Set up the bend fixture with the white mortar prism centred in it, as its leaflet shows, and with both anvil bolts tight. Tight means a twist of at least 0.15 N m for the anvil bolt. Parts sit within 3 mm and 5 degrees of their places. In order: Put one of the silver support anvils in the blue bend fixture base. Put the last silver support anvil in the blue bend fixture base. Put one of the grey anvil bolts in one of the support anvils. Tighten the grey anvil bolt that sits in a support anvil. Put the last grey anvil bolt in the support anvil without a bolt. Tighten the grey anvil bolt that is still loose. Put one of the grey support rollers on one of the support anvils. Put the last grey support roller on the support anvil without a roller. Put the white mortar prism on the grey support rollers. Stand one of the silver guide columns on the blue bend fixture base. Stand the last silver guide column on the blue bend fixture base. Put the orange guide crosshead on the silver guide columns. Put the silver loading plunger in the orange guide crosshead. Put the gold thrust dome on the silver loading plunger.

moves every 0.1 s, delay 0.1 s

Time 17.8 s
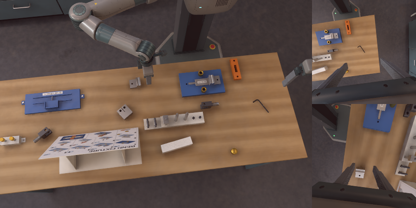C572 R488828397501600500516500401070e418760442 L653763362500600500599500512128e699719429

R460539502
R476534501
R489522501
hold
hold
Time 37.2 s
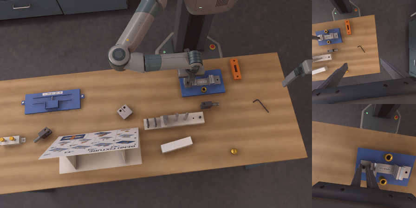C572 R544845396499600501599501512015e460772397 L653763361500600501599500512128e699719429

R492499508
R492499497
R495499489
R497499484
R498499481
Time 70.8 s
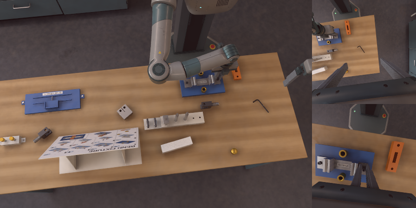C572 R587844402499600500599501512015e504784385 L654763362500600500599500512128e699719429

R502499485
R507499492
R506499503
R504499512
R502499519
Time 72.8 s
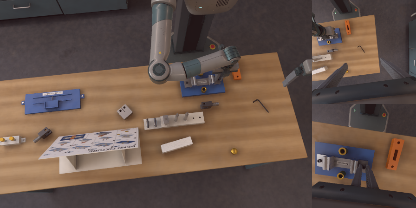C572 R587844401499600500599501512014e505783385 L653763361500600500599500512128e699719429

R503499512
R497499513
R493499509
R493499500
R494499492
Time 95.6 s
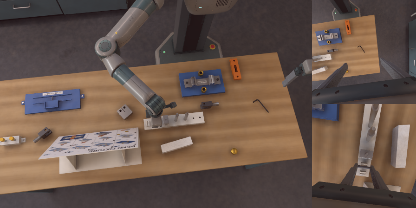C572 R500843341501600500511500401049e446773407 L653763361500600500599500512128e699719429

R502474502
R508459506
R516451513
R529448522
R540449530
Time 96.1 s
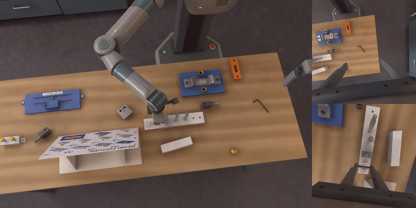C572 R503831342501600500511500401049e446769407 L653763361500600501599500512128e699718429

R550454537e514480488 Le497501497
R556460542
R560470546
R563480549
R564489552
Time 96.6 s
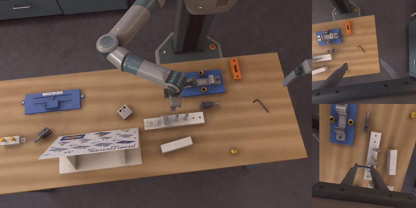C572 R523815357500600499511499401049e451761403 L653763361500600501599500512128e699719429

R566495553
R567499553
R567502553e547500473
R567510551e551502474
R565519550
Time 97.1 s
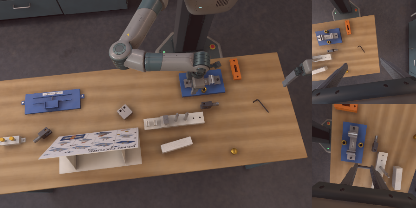C572 R549813378500600499511499401049e465760394 L653763361500600501599500512128e699718429

R560532546
R554541542
R548545537
R542544533
R531538524
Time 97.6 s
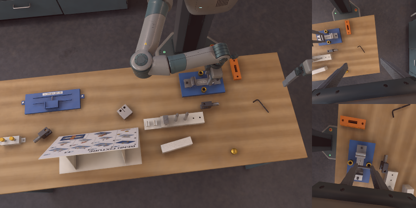C572 R572827395500600500511500401049e486766386 L653763361500600501599500512128e698719429

R519531515
R509520508
hold
hold
hold
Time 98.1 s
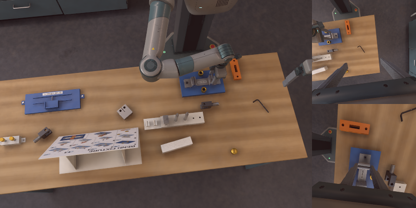C572 R578837400500600500511500401049e495775384 L653763361500600500599500512128e699719429

hold
hold
hold
R498499500
R497499500
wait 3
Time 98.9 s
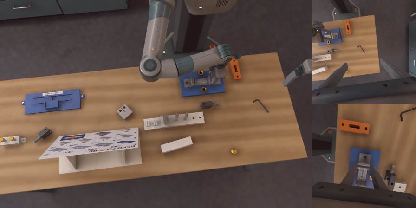C572 R578837399500600500511500401049e495775385 L653763361500600500599500512128e699719429

hold
R499502501
R499505501500499499500
R499508502
R498509502
hold
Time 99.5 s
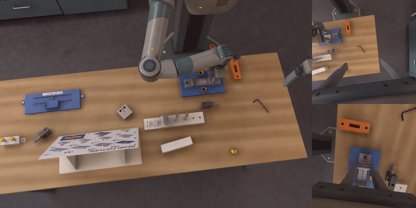C572 R578839399501600500512500401049e494776385 L653763361500600500599500512128e699719429

R499503501499500500519
hold
hold
R499499501500500500500
hold
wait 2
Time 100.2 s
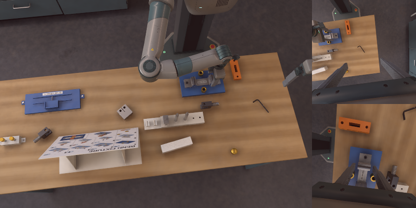C572 R577841400501600500512500401068e494777385 L653763361500600500599500512128e699719429

R499487500
R497475496
R491468479500499500500
R482471459500498500500
R474476439500497500500
R468481427500496500494
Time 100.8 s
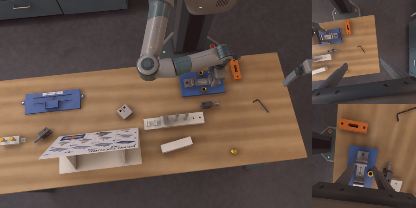C572 R576833394501600500513500401068e491772385 L653763362500600500599500512128e699719429

R466484421500496500500
R466485419500496500500
R467486419499496500500
R467486419499496500500
R467486418498496500500
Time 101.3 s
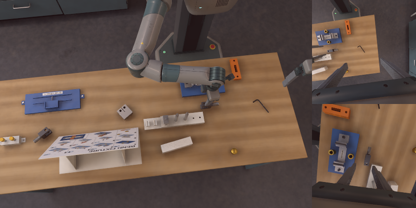C572 R563826364501600501518501402062e482767387 L653763361500600500599500512128e699719429

R466486418499496500500
R466487418498496501500
R465491419498496501500
R459503427498496501500
R451518437498496501500
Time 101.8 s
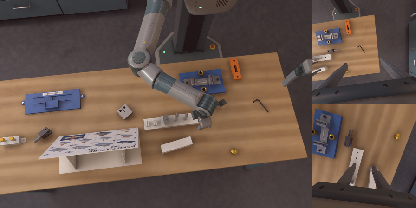C572 R551821331501600501524501403062e486762386 L653763361500600500599500512128e699719429

R445533453498496501500
R446542467
R456542480
R470536489
R485524495499499500500
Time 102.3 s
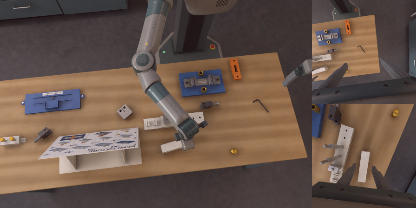C572 R531833311501600501528501404062e488766385 L653763361500600500599500512128e699719429

hold
hold
hold
hold
hold
hold
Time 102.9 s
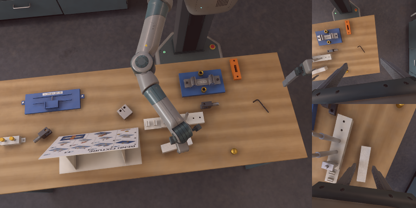C572 R528839310501600500529500404062e487769386 L653763361500600500599500512128e699719429

hold
R500499502
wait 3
R500507503
R501516504
R500525504
R500527503
R499524503
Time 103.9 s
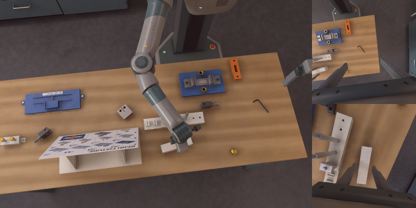C572 R528843310501600500529500404062e487772386 L653763361500600500599500512128e699719429

R499518503
R499510502
R500505502
hold
hold
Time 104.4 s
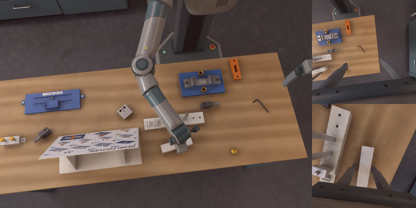C572 R528850311501600500529500404062e487775386 L653763361500600500599500512128e699719429

R500499501500500501460
R500499501500500501460
R500498501500500500460
R500499502500500500490
R500498501500500500490
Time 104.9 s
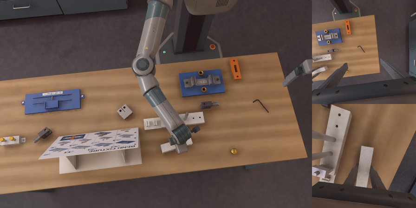C572 R528850311500600501529500404039e487775386 L653763361500600500599500512128e699719429

R500494501500500500490
R500489501
R500480501
R500474502
R500477502
R500483502
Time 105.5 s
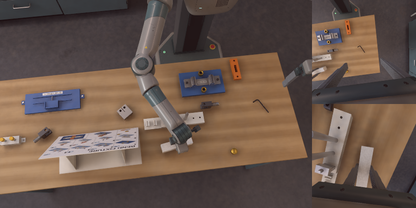C572 R528847311500600501529501404040e487773386 L653763361500600501599500512128e699719429

hold
hold
hold
hold
R500485501
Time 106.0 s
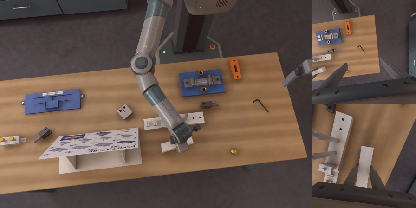C572 R528843311500600501529501404040e486772386 L653763361500600501599500512128e699719429

R500472502
R503455508500501500500
R507444517
R512437531500502500500
R517435543500502500500
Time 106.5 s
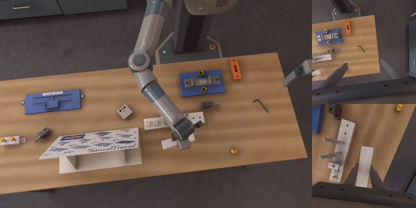C572 R529831313500600500528500404040e484766386 L653763361500600501599500512128e699719429

R521437554500503500500
R525441561500503500500e480474508
R530449567501504500500e485476507
R533460571501504500500
R535474575501504500500
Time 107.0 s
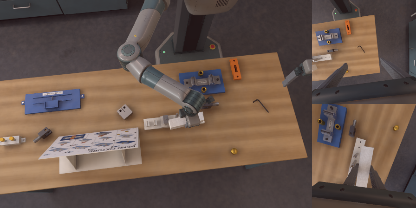C572 R538808335500600499524499403040e474756390 L653763361500600501599500512128e699718429

R535486578501504500500
R534496580501504499500
R534502580501504499500
R533512579501504499500
R533522577501504500500
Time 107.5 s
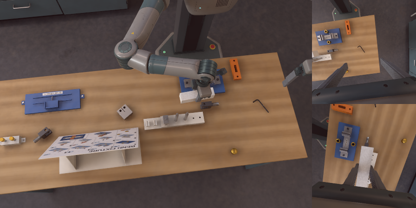C572 R551805365500600499518499402040e472753391 L653763361500600501599500512128e698719429

R530536572501504500500
R528546566501503500500
R524551558501503499500e518532493
R520551551501503499500e519532494 Le499501497
R514543537e514527496
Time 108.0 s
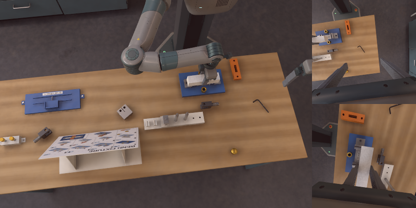C572 R562821391500600499513499401040e478761388 L653763361500600501599500512128e699719429

R508534524
R503520512
hold
hold
hold
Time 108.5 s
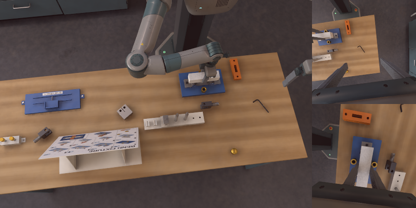C572 R565832398501600499512499401040e481769387 L653763361500600501599500512128e698719429

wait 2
R501500500500500501500
R502503500501500501500
R502506500
R501507501
hold
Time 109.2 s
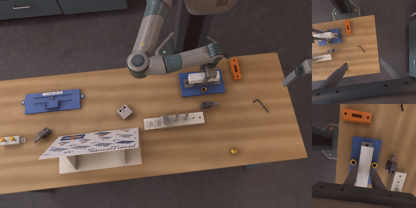C572 R566833398500600500512500401040e482770387 L653763361500600500599500512128e698719429

R500503501499500500522
hold
hold
R499500501500500500500
hold
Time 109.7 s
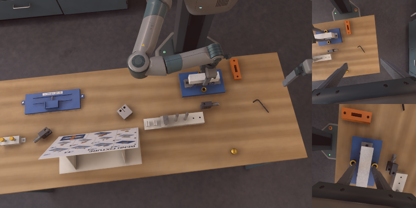C572 R566835398500600500512500401062e483771387 L653763362500600500599500512128e698719429

R499499501
hold
hold
R500488501
R498475498500501500500
R493459489500507500500
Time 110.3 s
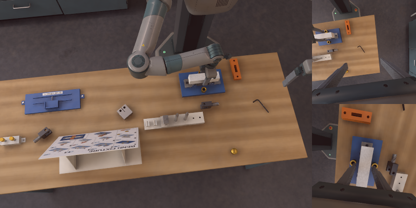C572 R566835398500600500512500401062e482771387 L653763361500600500599500512128e698719429

R487449478500515500500
R481442465500522500500
R477440457500527500500
R475439452500530500500
R474441449500530500474e483461509
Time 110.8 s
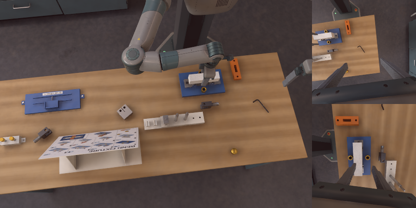C572 R561816389500600500492500400062e477759388 L653763361500600500599500512128e698719429

R471447444500528500500e484455511
R468457439499525500500e487462510
R465475434499521500500e491478507
R465494433499516500500
R468520440499511500500
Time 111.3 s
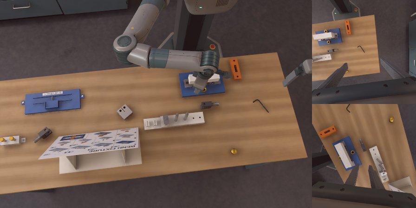C572 R550797366500600501456501410036e471744392 L653763362500600500599500512128e699719429

R473542451499507500500
R481557466
R488562478
R493555488
R497543495
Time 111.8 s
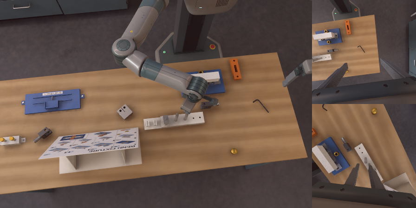C572 R540811346501600501446501416036e469752392 L653763361500600500599500512128e699719429

R499526499
R500513501
hold
hold
hold
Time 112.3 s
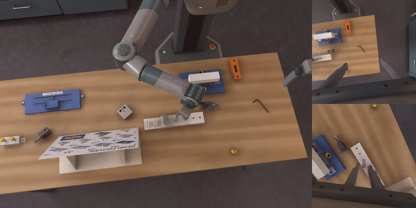C572 R539822345501600500447500415036e468759392 L653763361500600500599500512128e699719429

R500508501
R501516502
R501523502
R502525502
R501521501
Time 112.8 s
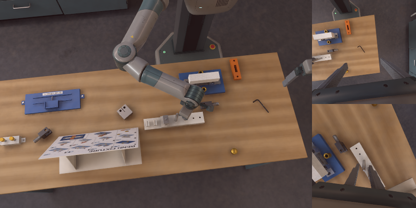C572 R540827345501600500447500415036e468761392 L653763361500600500599500512128e699719429

R501515501
R501509501
hold
hold
hold
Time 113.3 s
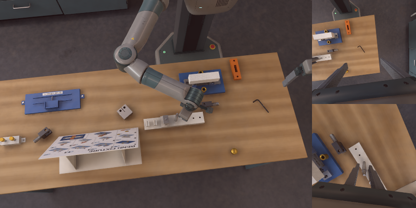C572 R540833345501600500447500415036e469764392 L653763361500600500599500512128e699719429

R499499501500500500464
hold
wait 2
R500497501
R500494501
R500489500
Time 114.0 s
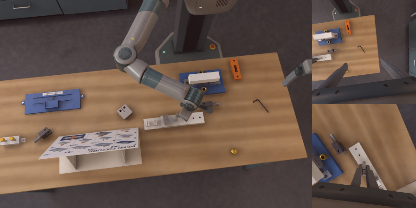C572 R540833345501600500447500415015e469764392 L653763361500600500599500512128e699719429

R500483501
R500479501
R500477502
R500479502
R500485501
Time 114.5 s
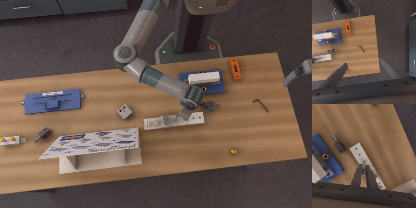C572 R540827345501600500447500415015e469762392 L653763361500600500599500512128e699719429

hold
hold
hold
R500488502e502492499 Le498502497
R501477503499501500500
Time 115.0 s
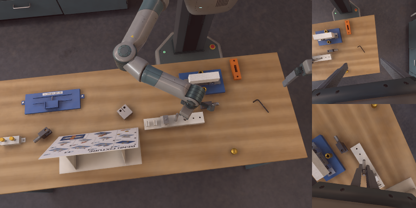C572 R540824345501600500447500415015e469760392 L653763361500600500599500512128e699719429

R505466509499504500500
R511463519500509500500
R522470534501517500500
R531479548501524500500
R538488558501528500500
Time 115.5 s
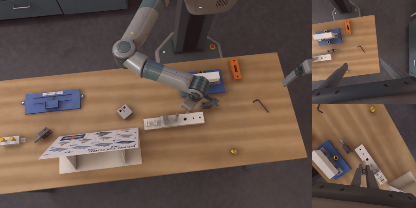C572 R544813351501600500437500422015e469754392 L653763361500600500599500512128e699719429

R542491563501530500500
R544494565501531500500
R544499564501531500500e529493489
R538512556501527500500e526499490
R529525545501522500500
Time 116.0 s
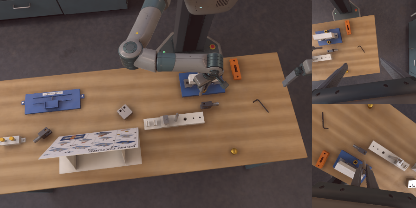C572 R560810376500600500411500454015e476750389 L653763361500600501599500512128e699719429

R518530530501515500500
R510527517
R504516508
R501508504
hold
